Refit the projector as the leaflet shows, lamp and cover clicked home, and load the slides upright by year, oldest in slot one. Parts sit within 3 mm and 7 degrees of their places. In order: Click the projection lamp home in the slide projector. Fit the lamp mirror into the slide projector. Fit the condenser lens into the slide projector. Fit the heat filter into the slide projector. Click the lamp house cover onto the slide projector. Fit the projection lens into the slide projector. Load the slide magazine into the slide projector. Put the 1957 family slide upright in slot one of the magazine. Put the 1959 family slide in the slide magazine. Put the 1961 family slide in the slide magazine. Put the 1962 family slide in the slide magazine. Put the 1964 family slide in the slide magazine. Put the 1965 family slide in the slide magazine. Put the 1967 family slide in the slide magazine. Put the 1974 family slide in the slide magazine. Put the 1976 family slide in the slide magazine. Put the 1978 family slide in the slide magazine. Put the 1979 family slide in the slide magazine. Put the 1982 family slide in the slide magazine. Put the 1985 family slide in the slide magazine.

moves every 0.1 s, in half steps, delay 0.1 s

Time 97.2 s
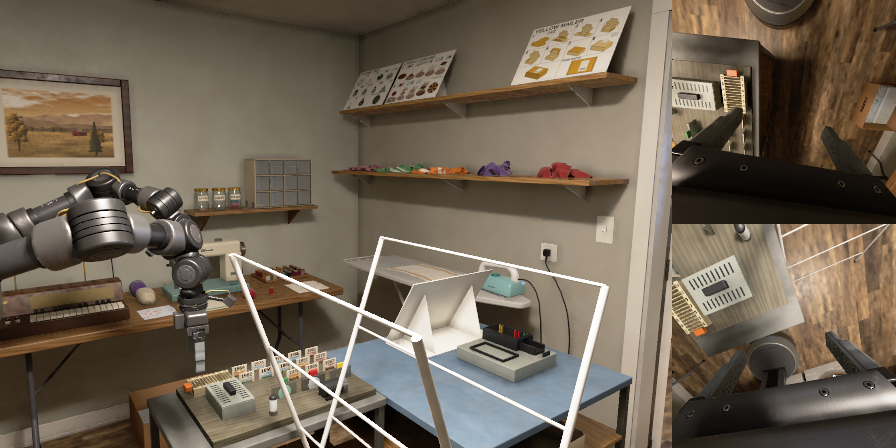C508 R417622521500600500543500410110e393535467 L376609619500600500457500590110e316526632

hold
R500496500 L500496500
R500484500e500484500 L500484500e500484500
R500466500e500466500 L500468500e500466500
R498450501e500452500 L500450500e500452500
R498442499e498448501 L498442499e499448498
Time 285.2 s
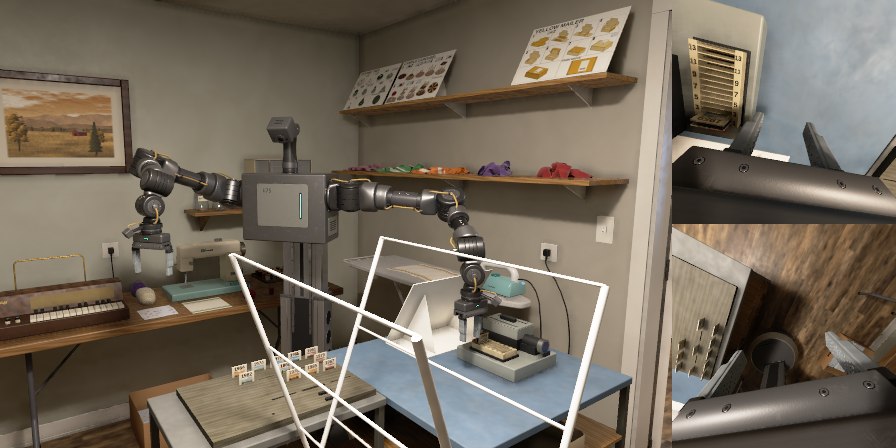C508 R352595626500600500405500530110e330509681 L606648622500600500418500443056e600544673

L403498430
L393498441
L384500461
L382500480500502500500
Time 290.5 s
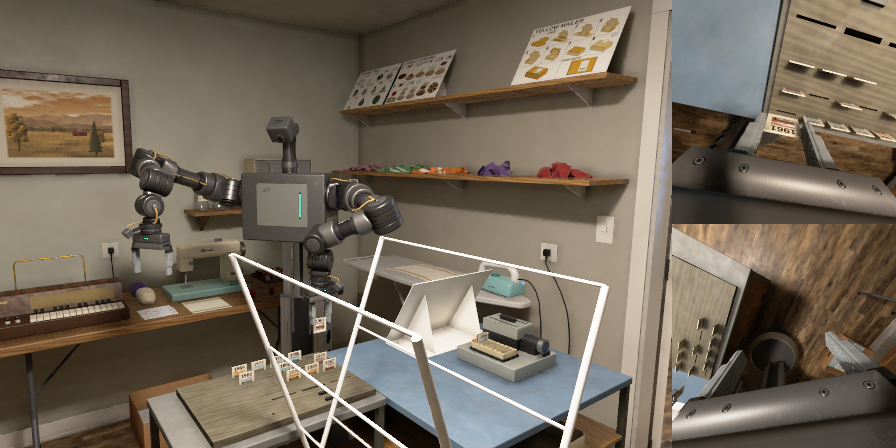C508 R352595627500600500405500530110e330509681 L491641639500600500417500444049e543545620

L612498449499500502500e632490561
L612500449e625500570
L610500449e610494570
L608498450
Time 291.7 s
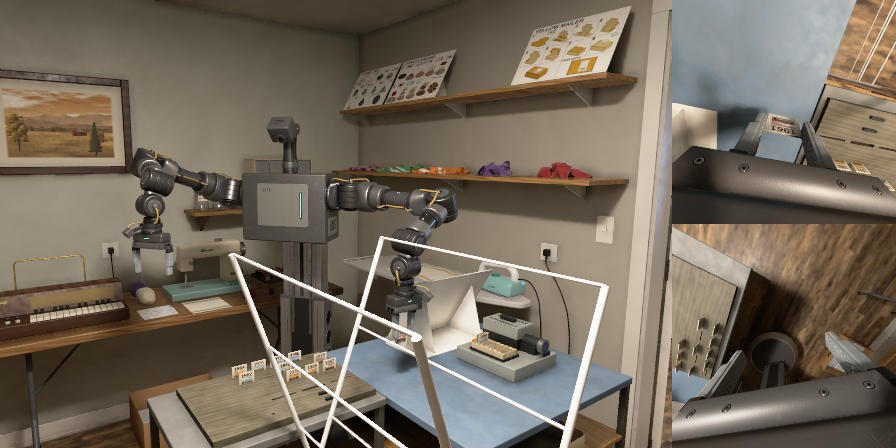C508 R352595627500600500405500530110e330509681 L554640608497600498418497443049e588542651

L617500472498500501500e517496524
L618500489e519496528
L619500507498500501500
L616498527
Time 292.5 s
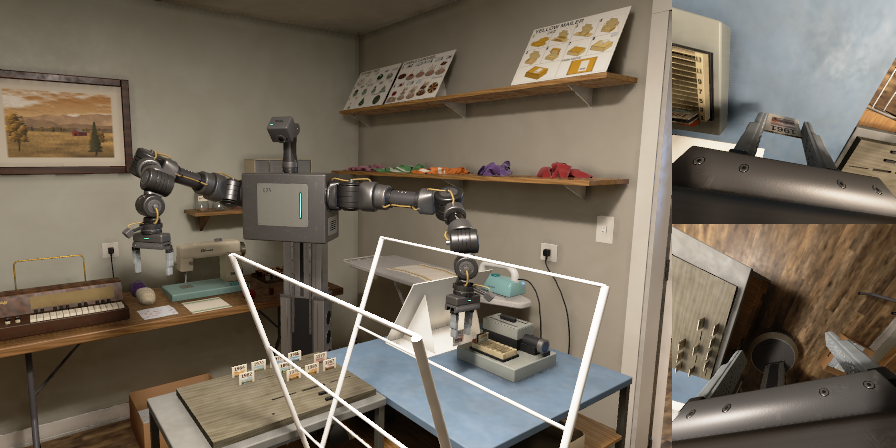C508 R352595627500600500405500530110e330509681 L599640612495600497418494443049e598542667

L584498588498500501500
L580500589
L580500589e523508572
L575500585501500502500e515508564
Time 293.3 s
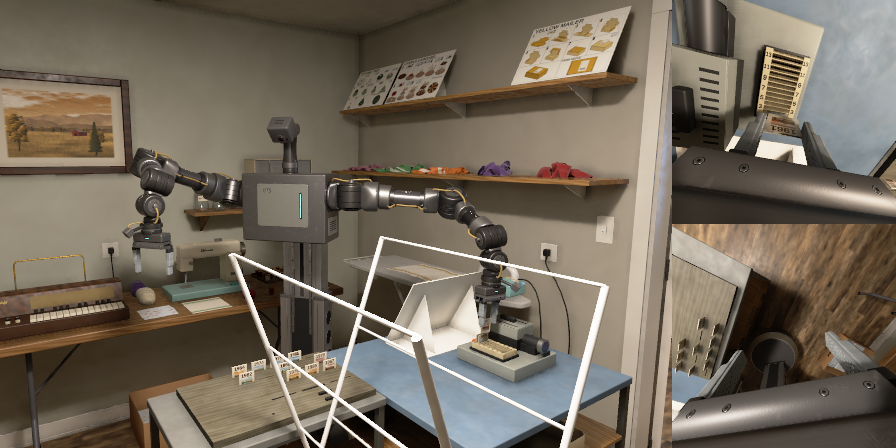C508 R352595627500600500405500530110e330509681 L628643643493600496418492443049e606543693

L501538504e497502484
L498522501e499498488
hold
hold
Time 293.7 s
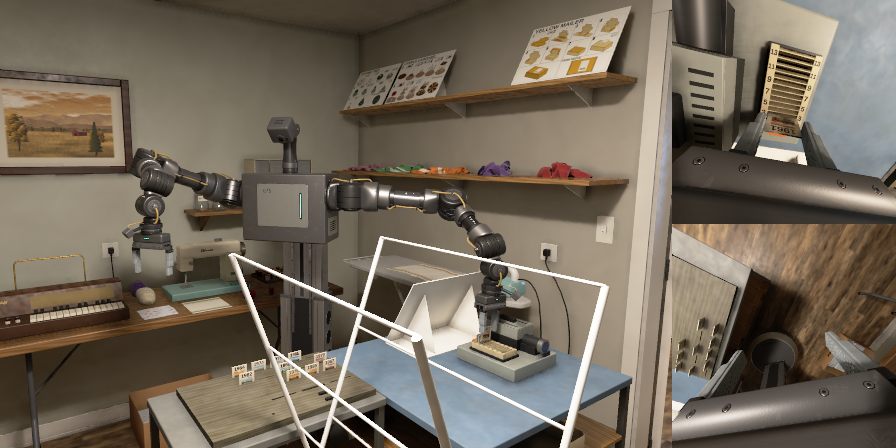C508 R352595627500600500405500530110e330509681 L629650644494600496418493443049e606544690

hold
L500500500
hold
hold
hold
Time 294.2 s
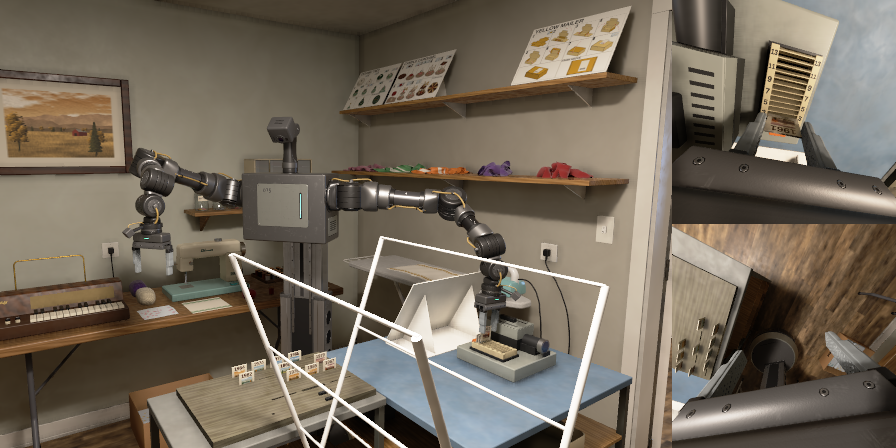C508 R352595627500600500405500530110e330509681 L629650644494600496418493443049e606544690

hold
L498502501498500501500
L498506501
L499510502498498499500
L501508504e501494498
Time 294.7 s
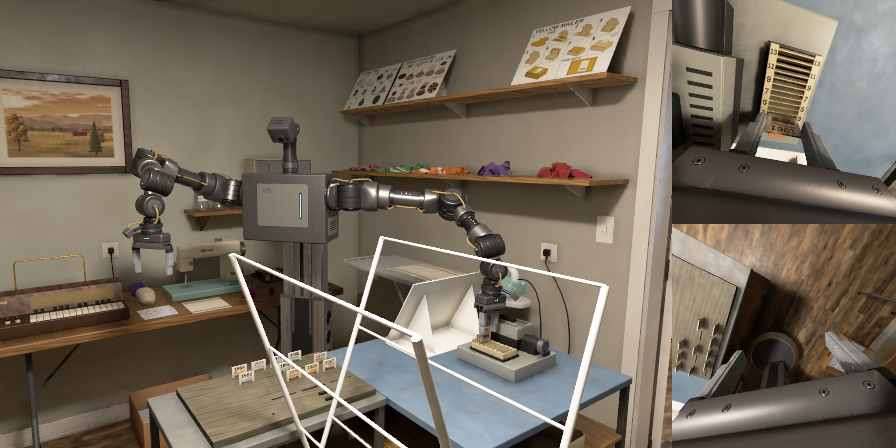C508 R352595627500600500404500530110e330509681 L629650644494600495418492443049e606544690

L503506503499500498500e499492496
L502506501e500494487
L500506500501500498500e501498489
L498504499503500497500
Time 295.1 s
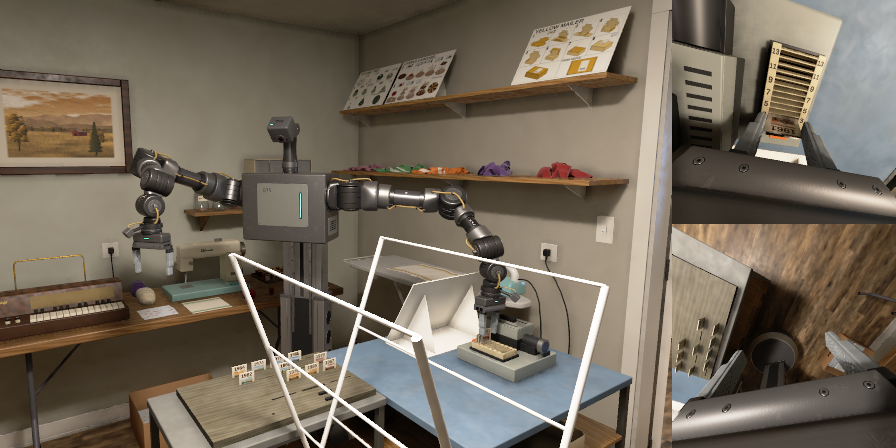C508 R352595627500600500405500530110e330509681 L629652644495600495418493443049e606543689

L498504499503500495500
L498506499503500495500
hold
L498504499503500497500
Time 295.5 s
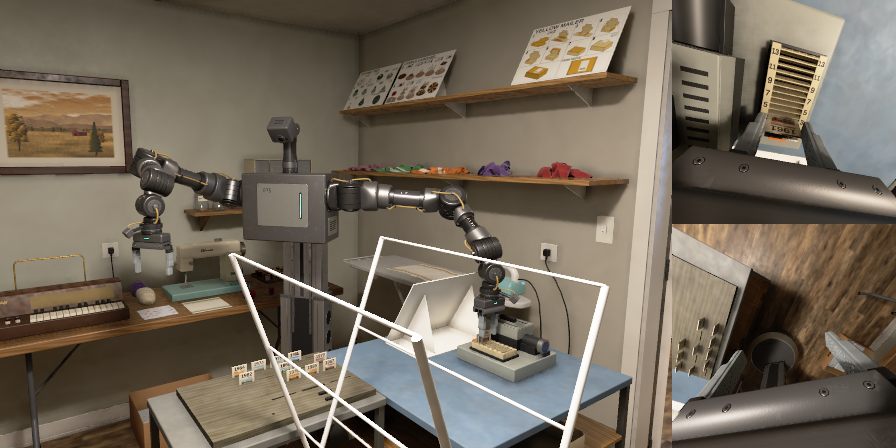C508 R352595627500600500405500530110e330509681 L629653644497600496418496443049e605543688

L500504500503500497500
L498506499503500495500
L498506501
L498508501
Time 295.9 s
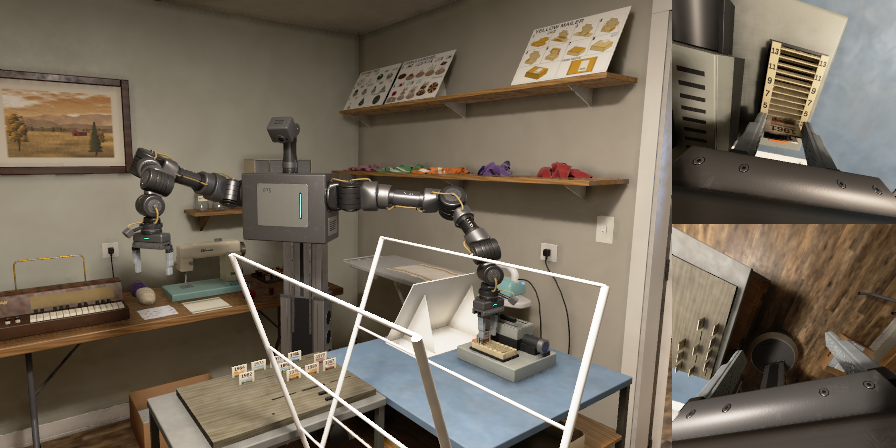C508 R352595627500600500405500530110e330509681 L629654644500600498418499442049e605543686

L500510500
L500512500
L500510500
hold
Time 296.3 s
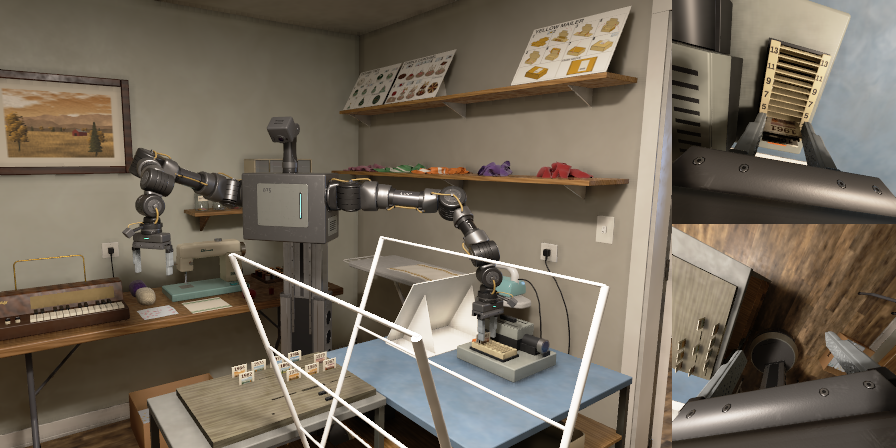C508 R352595627500600500405500530110e330509681 L628656644500600498418499442049e605544684

hold
hold
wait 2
L500502500500500500510
L500502500500500500507
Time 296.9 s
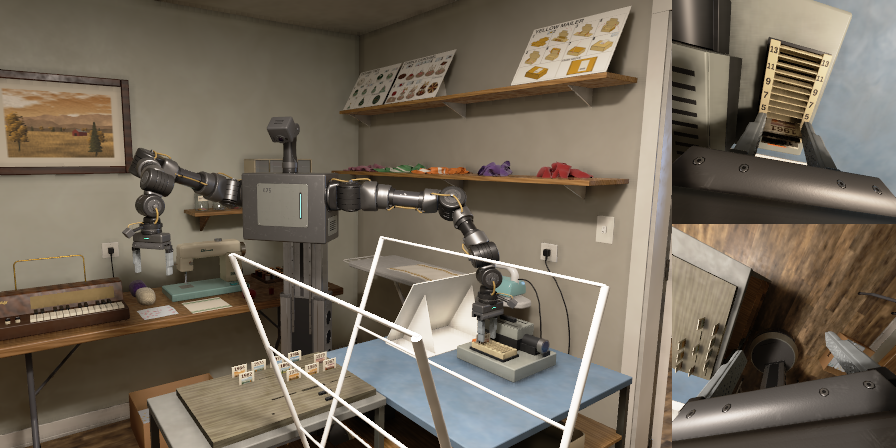C508 R352595627500600500405500530110e330509681 L628657644501600498418500442049e604544684

hold
hold
hold
hold
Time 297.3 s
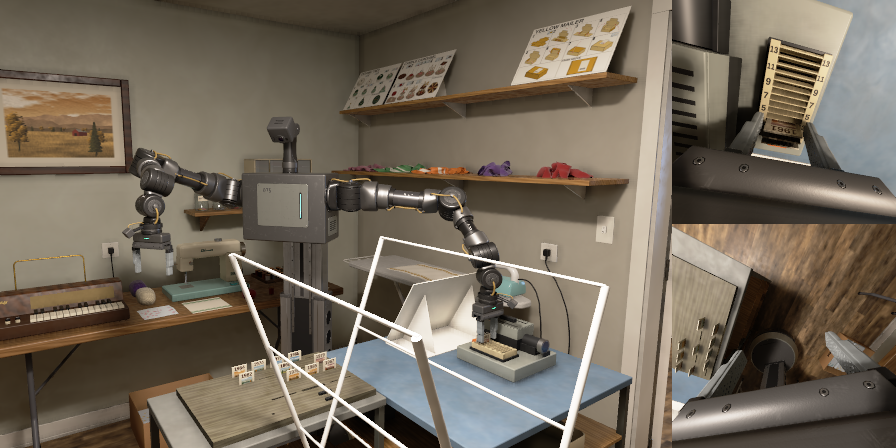C508 R352595627500600500405500530110e330509681 L628657644501600499418500442056e604544684

hold
hold
L500474500
L496452495
L475450470
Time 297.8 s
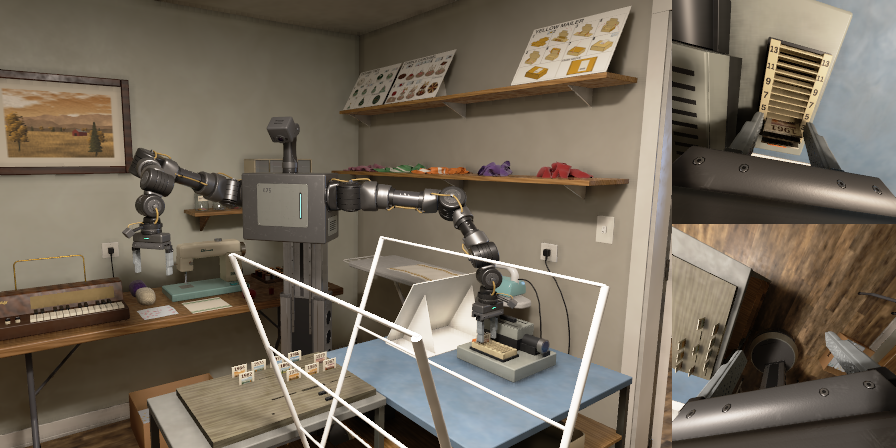C508 R352595627500600500405500530110e330509681 L628656644501600498418500442056e605543685

L449468438
L431484412
L424494403
L421500406
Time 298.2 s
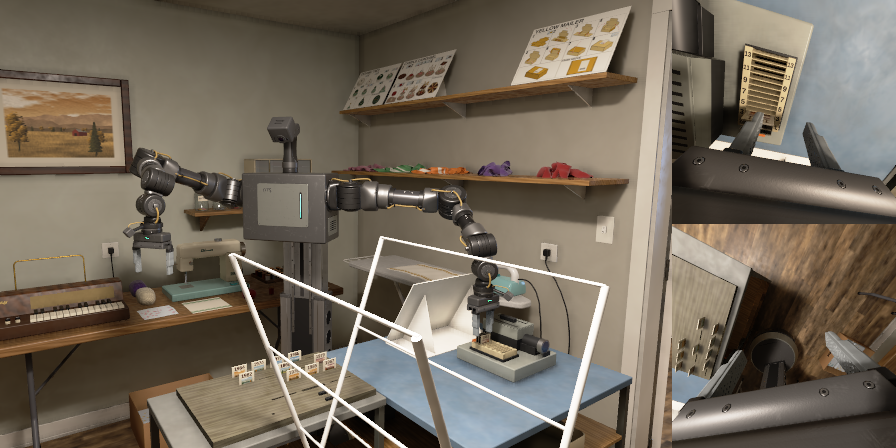C508 R352595627500600500405500530110e330509681 L620648634501600498418499442056e604543683

L417500416
L408500427500502500500
L399498438
L388500453
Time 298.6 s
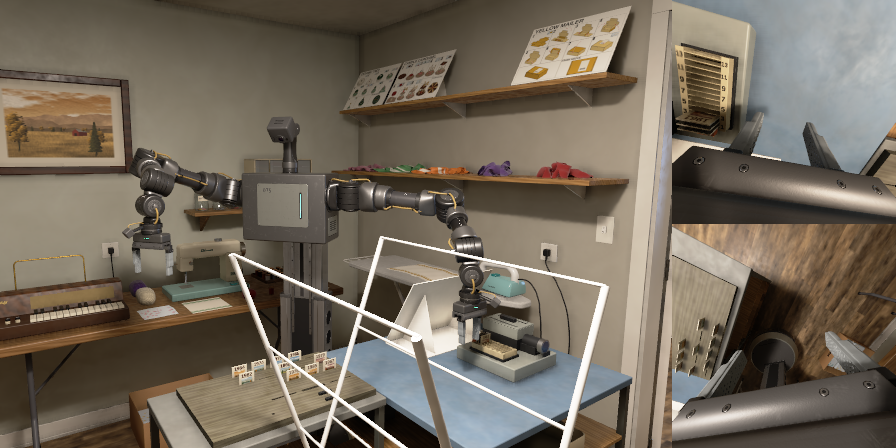C508 R352595627500600500405500530110e330509681 L603648617501600499418500443056e598544669

L384500465502500501500
L380500483
L379498493
L380498504
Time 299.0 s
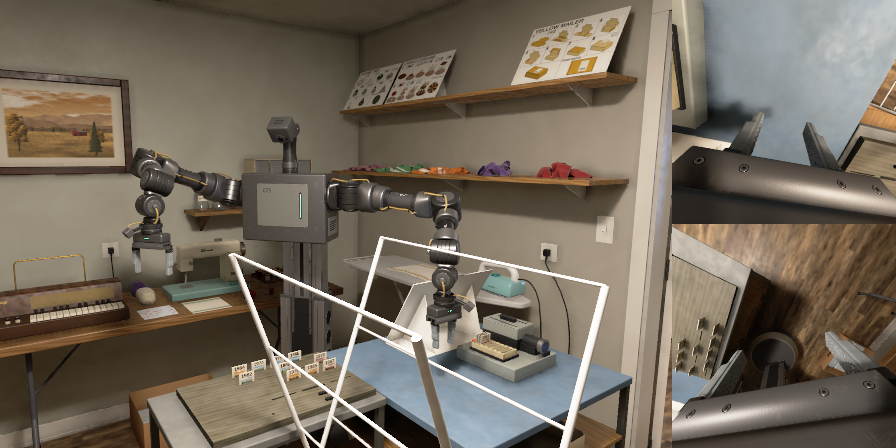C508 R352595627500600500405500530110e330509681 L580648609500600500418500443056e593545659

L378500504e472504460
L380500504e462502449
L376500503
L378500502500502500500
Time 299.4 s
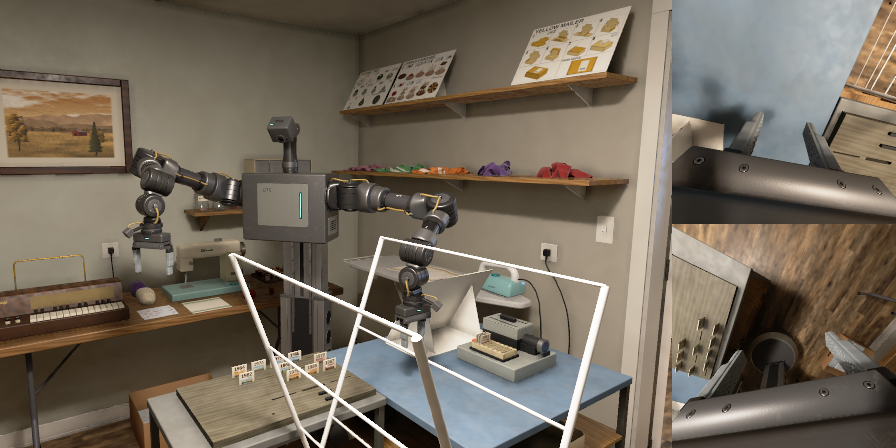C508 R352595627500600500405500530110e330509681 L553648610500600499418500443056e585546648

L378500504
L378500504
L378500504
L376500505e419508436
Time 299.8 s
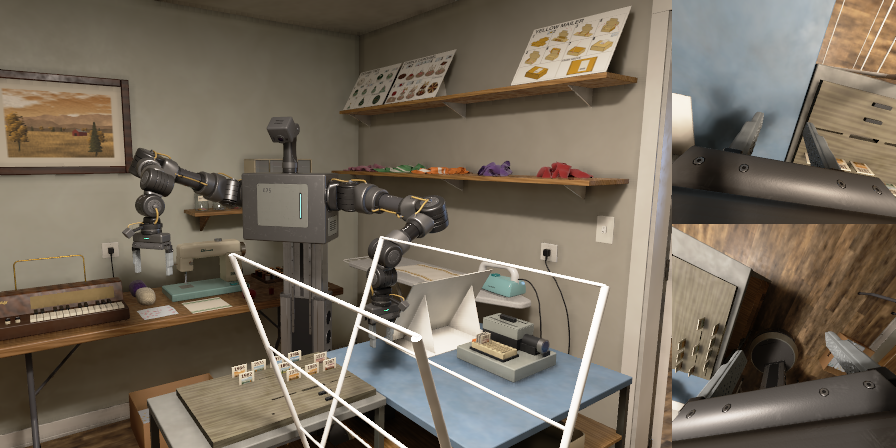C508 R352595627500600500405500530110e330509681 L529648611501600499417500444056e572549637

L378500504e411500436
L380498504e404502441
L378498504e399508446
L378500504e397512453
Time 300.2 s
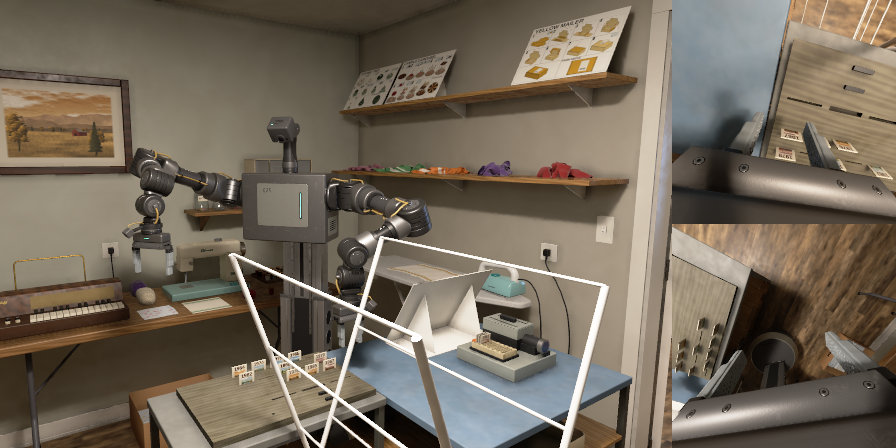C508 R352595627500600500405500530110e330509681 L508648612501600499417500444056e559550627

L380500504502502501500e395512460
L378500504e390510465
L378500502e390506472
L382506503
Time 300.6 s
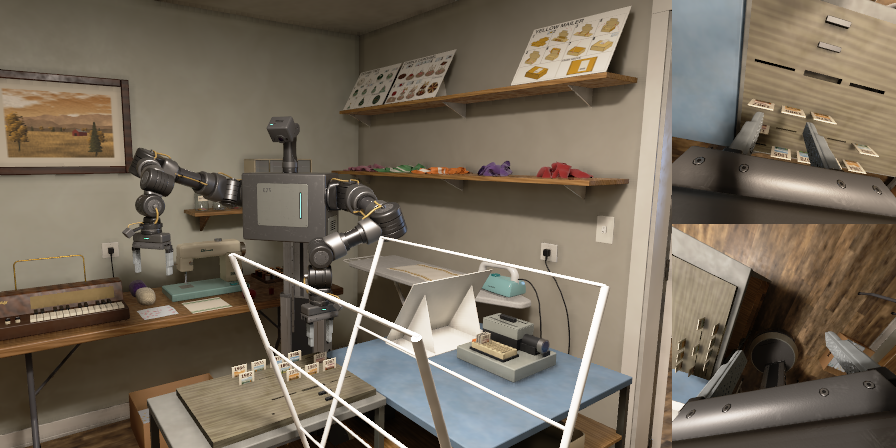C508 R352595627500600500405500530110e330509681 L484648613500600500417500444056e537552619

L394514502
L420534505
L447550503
L475554501
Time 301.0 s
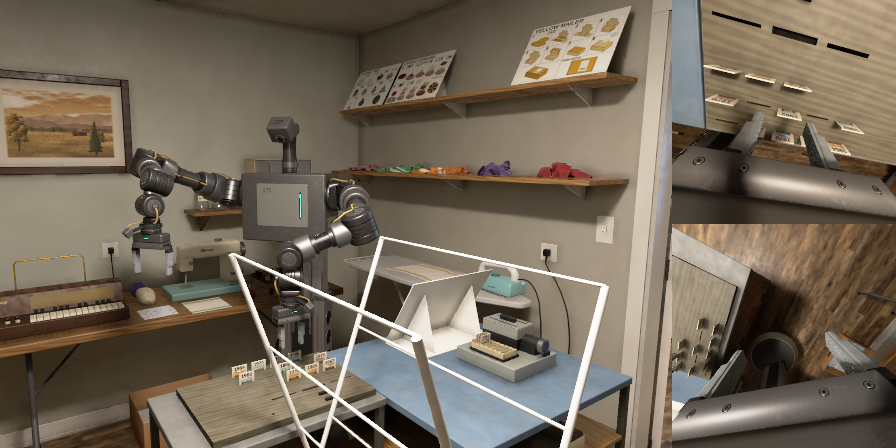C508 R352595627500600500405500530110e330509681 L461653614500600501417501444056e514558617

L491544498
L500524500
hold
hold
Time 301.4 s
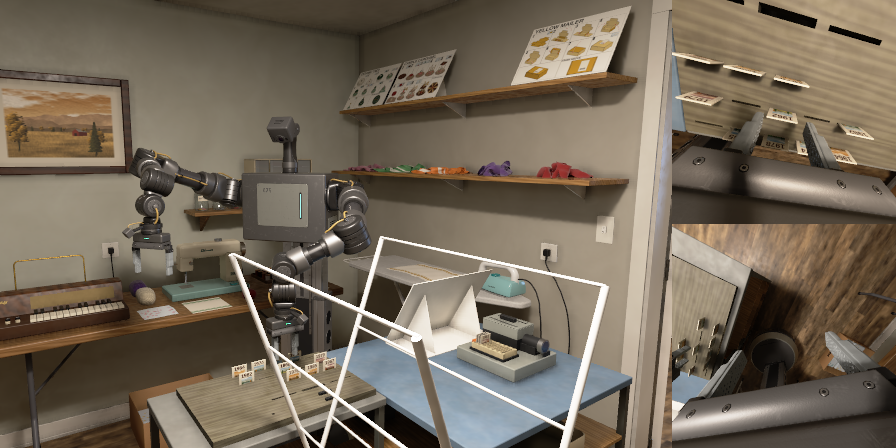C508 R352595627500600500404500530110e330509681 L459660614500600501417501444056e512562618

hold
hold
hold
L500520500
L501540502498500501500
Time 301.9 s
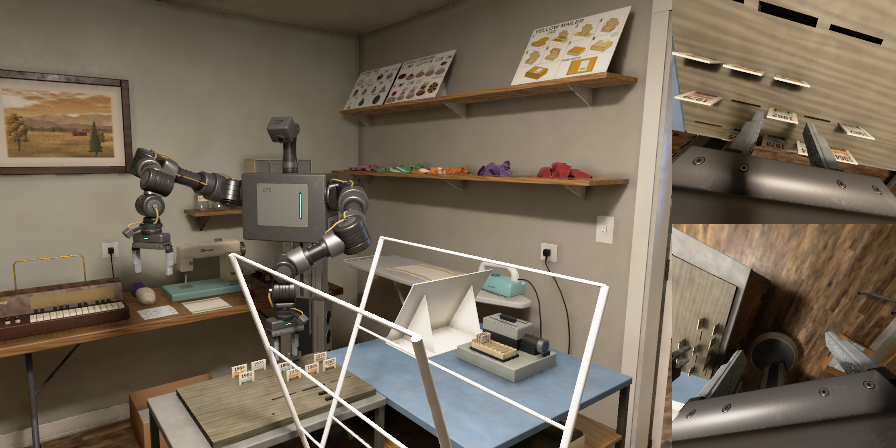C508 R352595627500600500405500530110e330509681 L459660614500600500417500444056e512562618

L501548502
L500540500
L500522500
L502510501
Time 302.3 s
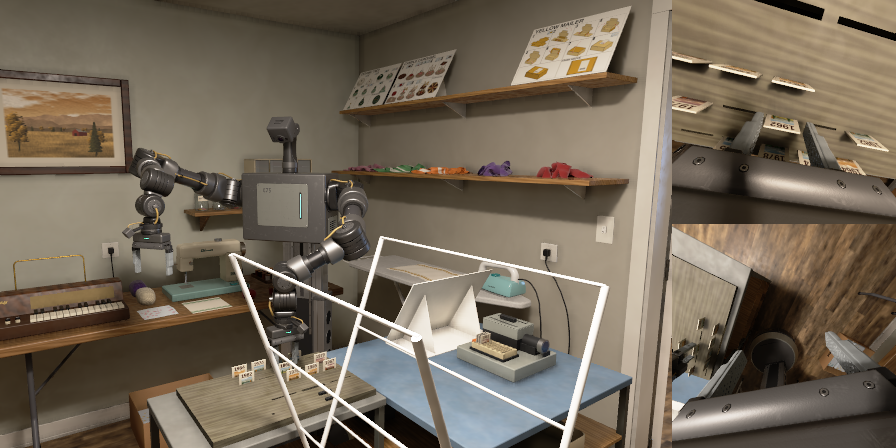C508 R352595627500600500405500530110e330509681 L459668614500600500417500444056e511567619

hold
hold
hold
L500500500500500500490
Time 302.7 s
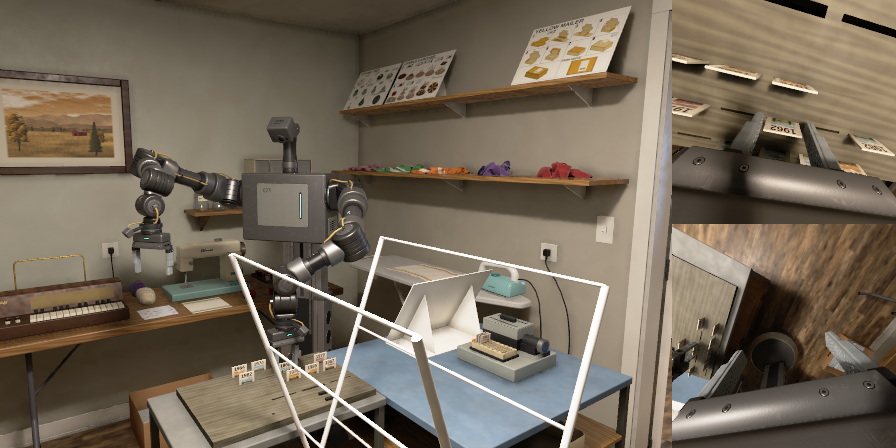C508 R352595627500600500405500530110e330509681 L459669614500600500417500444056e511568620

hold
hold
hold
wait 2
L500474500500500500496
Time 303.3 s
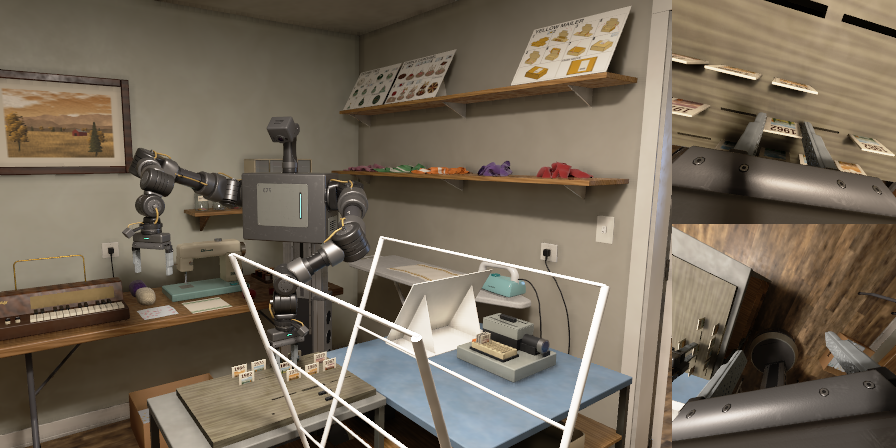C508 R352595627500600500405500530110e330509681 L459669614500600500417500444049e511568620

L500448500
L500416500e512442484
L504398501
L523390500
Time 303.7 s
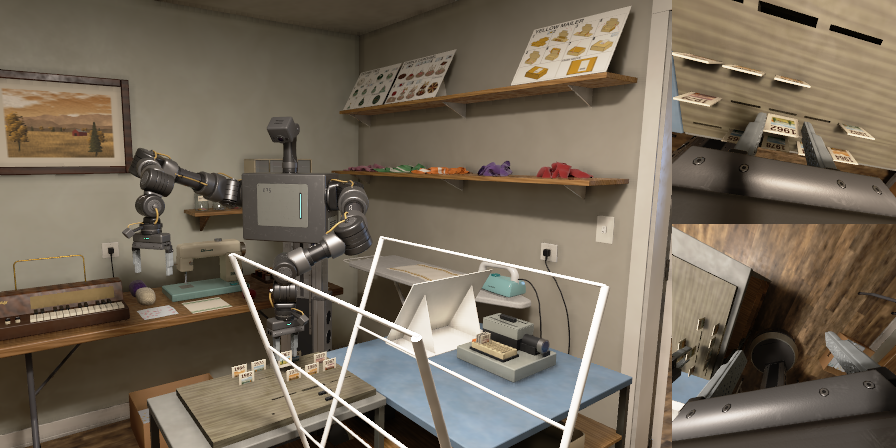C508 R352595627500600500405500530110e330509681 L459655614499600499417499444049e514558617

L546402499e552422491
L580434495e577426499
L605466495
L620490496501500502500
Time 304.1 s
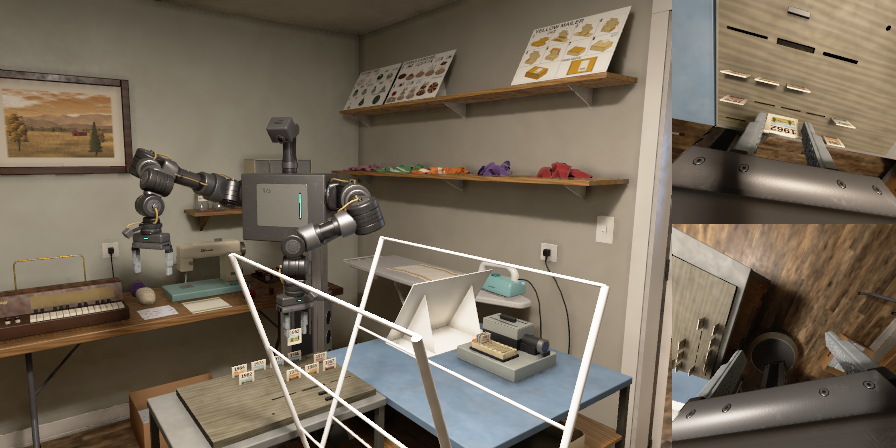C508 R352595627500600500405500530110e330509681 L470641614500600499417499444049e523547616

L622496496
L622500496
L619500494500498500500e606492542
L617500495
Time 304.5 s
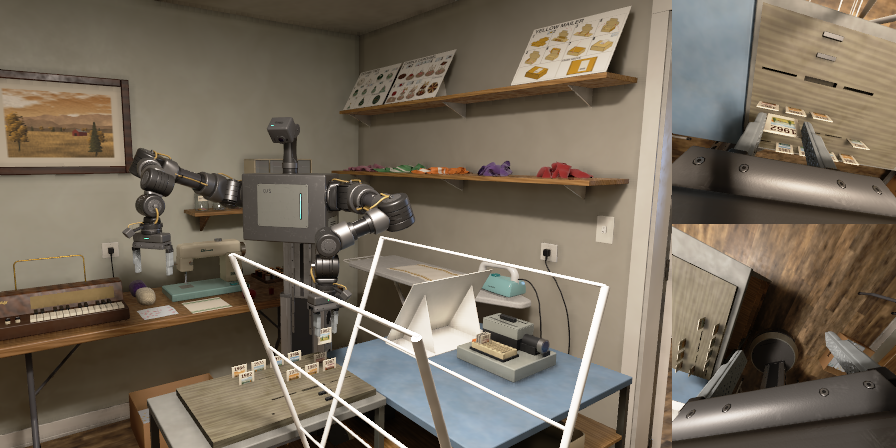C508 R353595627500600500404500530110e330509681 L494640612498600499417498444049e546544621

L620500496498500501500
L620502496498500501500
L622500496
L621500494
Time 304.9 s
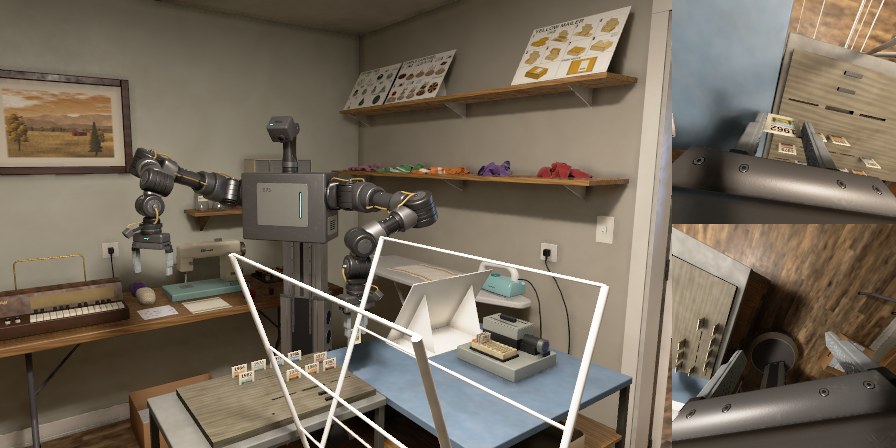C508 R352595627500600500405500530110e330508681 L521640611498600498417497444049e571543635

L620500496
L619500494498500501500
L619500494
L619500494499498502500
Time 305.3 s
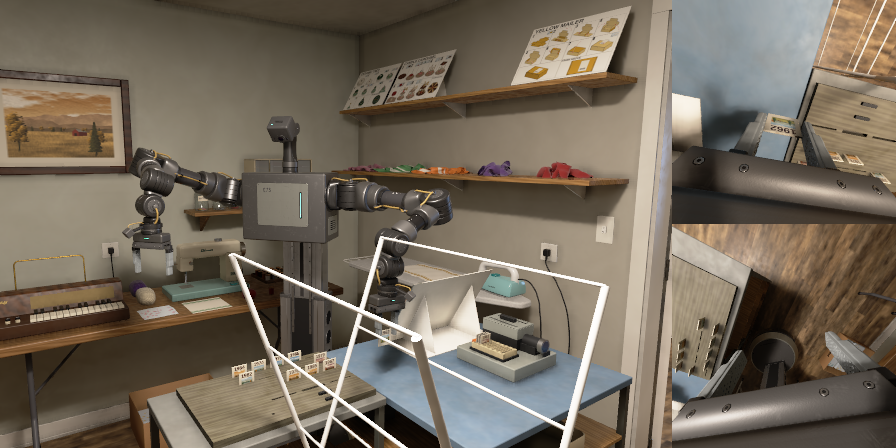C508 R352595627500600500405500530110e330508681 L542640610497600498417497444049e582542645

L617498495
L619498494
L620500496
L620500496498500501500
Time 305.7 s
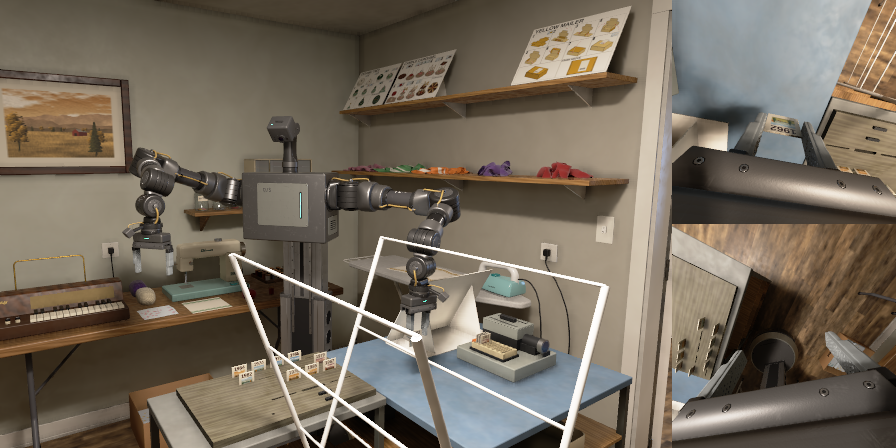C508 R352595627500600500405500530110e330508681 L565640608496600498418495443049e592542657

L618500499
L619500507
L618500518
L614500535498500501500
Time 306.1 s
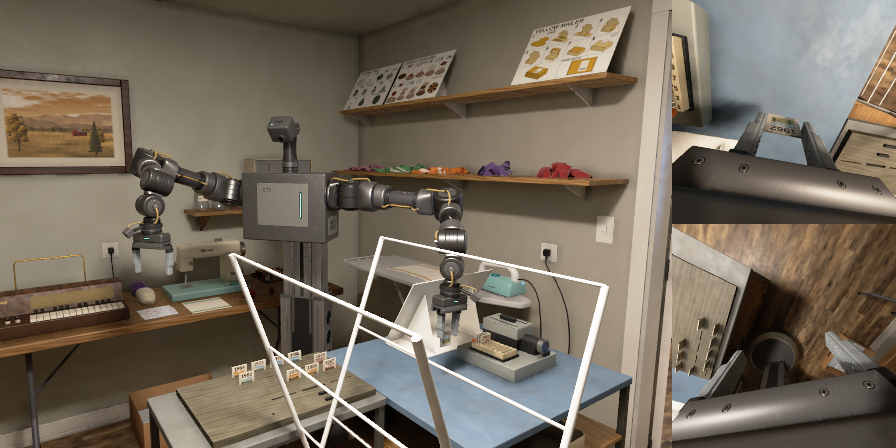C508 R352595627500600500405500530110e330508681 L589640609495600497418494444049e596542664

L606498548
L600498565
L591498576500498500500
L583500584e523502566
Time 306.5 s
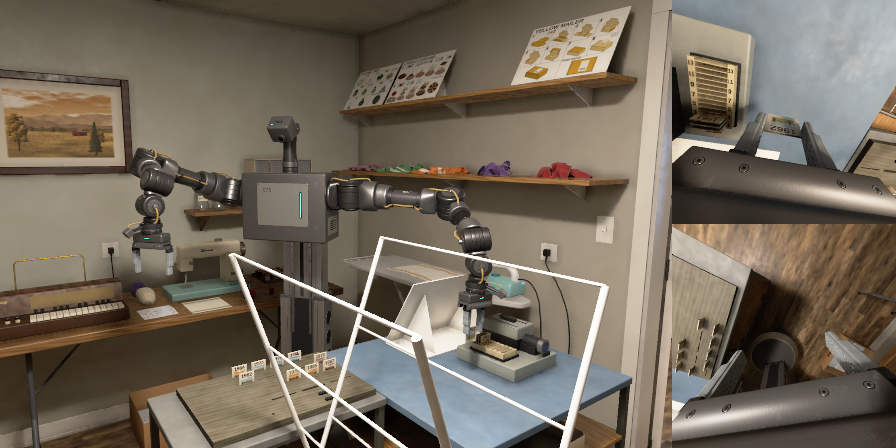C508 R352595627500600500404500530110e330508681 L610640619495600496418493444049e600542673

L578500588e521506571
L569502586499500502500e519508565
L560504578
L543522556
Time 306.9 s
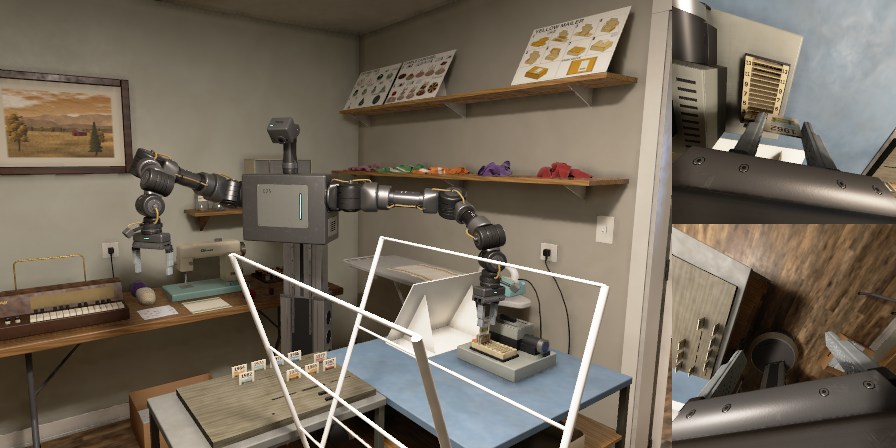C508 R352595627500600500404500530110e330509681 L626640635493600496418492443049e605543686

L525542534
L508546512
L501538504
L501522502
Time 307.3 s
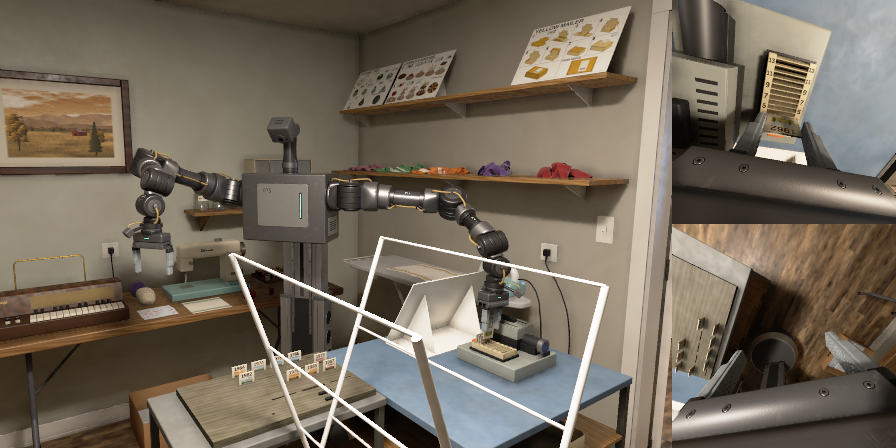C508 R352595627500600500405500530110e330509681 L630648642493600496418492443049e606543688

hold
hold
hold
hold
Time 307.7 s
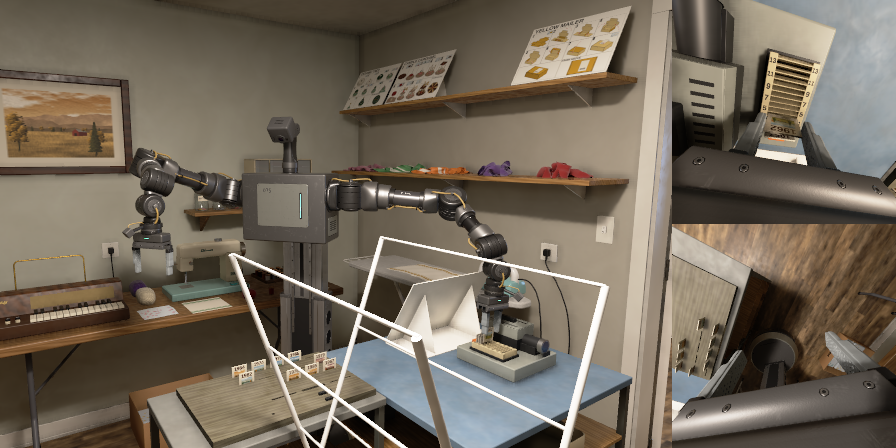C508 R352595627500600500405500530110e330509681 L630650642493600495418492443049e605544687

hold
L498502501
L497506503
L497508505
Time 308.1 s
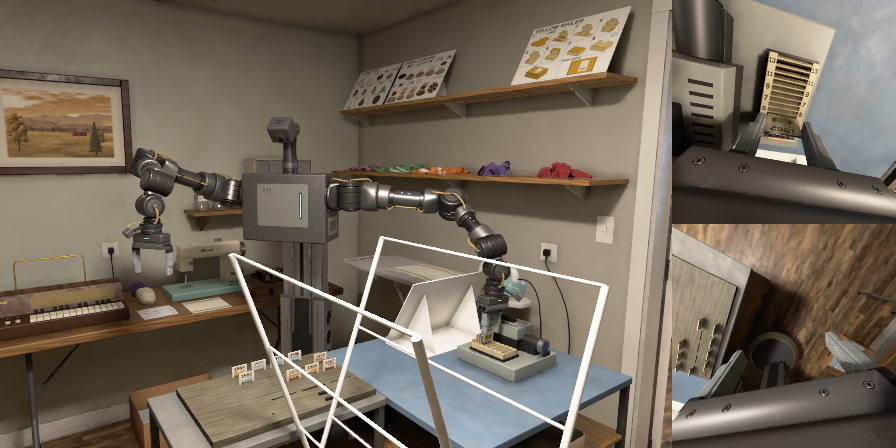C508 R352595627500600500405500530110e330509681 L630650642493600496418492443049e605544687

L499508504
L501508502e498492492
L501506502501500498500
L501506502
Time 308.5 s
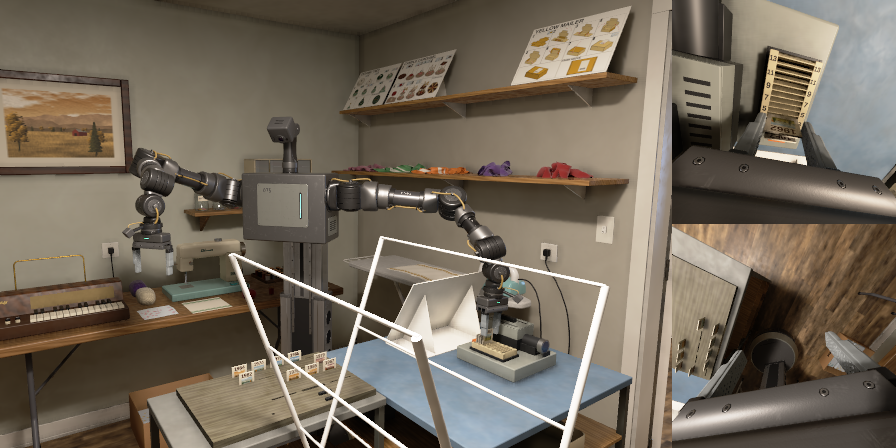C508 R352595627500600500404500530110e330509681 L630652643493600496418492443049e605543686

L498504499501502498500
L498506499503502497500
L498504499503500495500
L500504500
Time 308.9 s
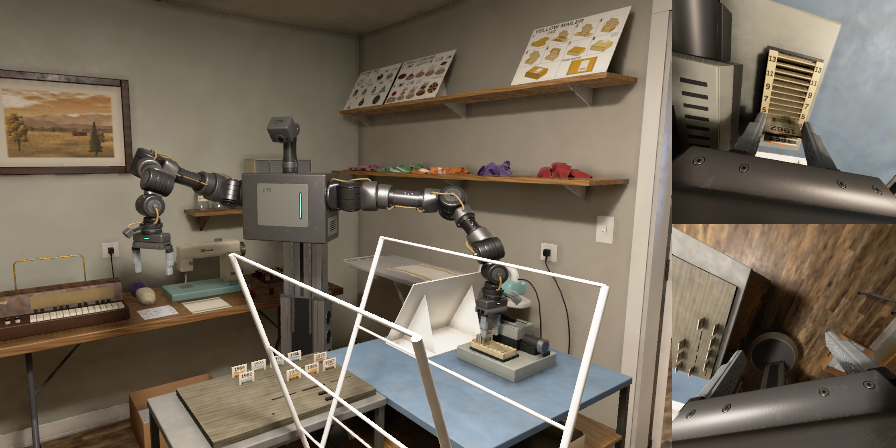C508 R352595627500600500405500530110e330509681 L630653642496600497418495444049e605543685

L500504500501500498500
L500504500503500497500
L498504499
L498504499503500497500
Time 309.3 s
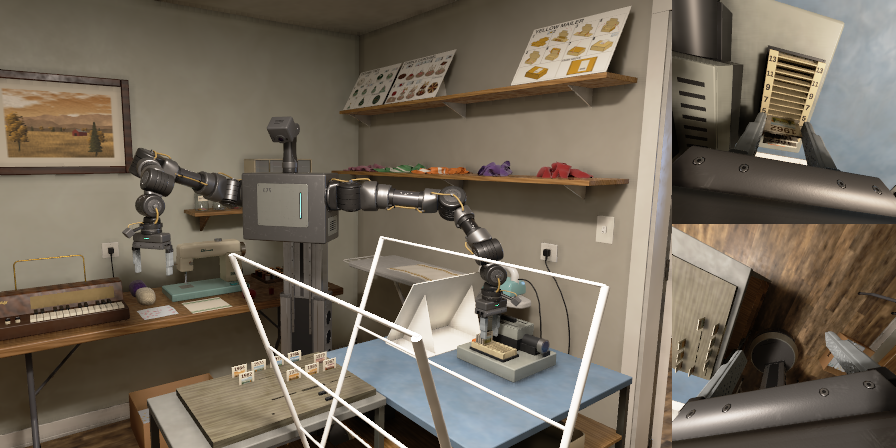C508 R352595627500600500405500530110e330509681 L630654642498600499418498443049e604543683

L498506499
L498506501501500498500
L500508500
L500510500
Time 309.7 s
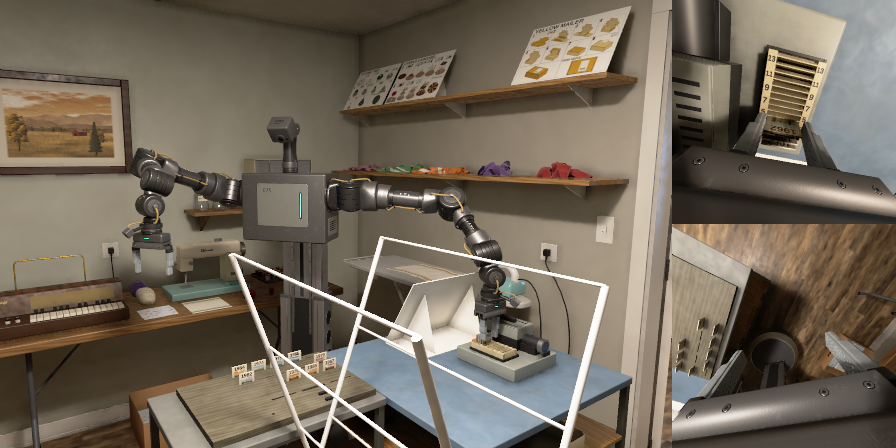C508 R352595627500600500405500530110e330509681 L629655642500600500418500443049e604544682

L500512500
L500508500
hold
L500500500
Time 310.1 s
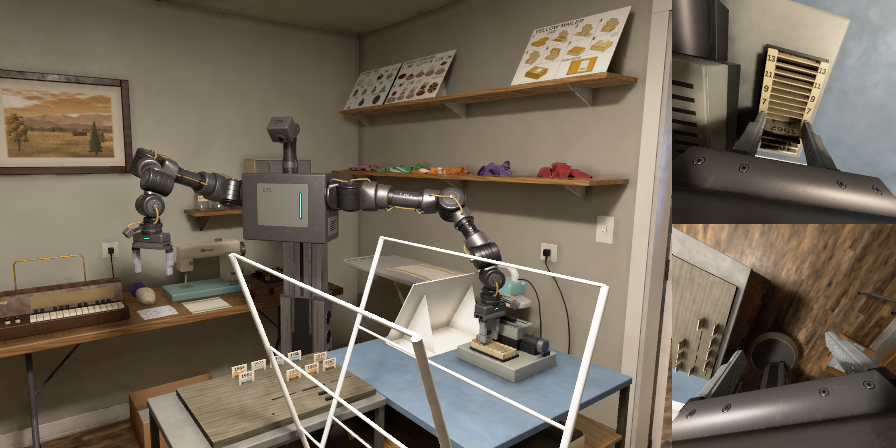C508 R352595627500600500405500530110e330509681 L630657642500600500418500443049e603544681

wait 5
L500500500500500500510
L498500501500500500507
hold
hold
